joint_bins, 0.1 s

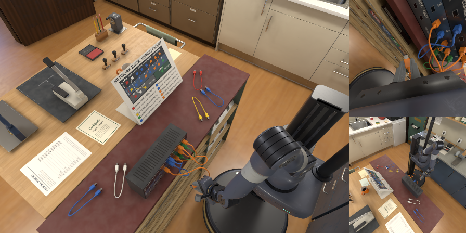R joints 29 43 118 93 -38 73, 308 -290 926, -10 -64 -76, -32 -70 64, 15. Torso joints 583. Base. Camera 673 -162 2005, -48 -33 -82, -57 82 0

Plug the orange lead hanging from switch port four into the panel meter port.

129 122 131 127 130 138 0 128 128 128 128
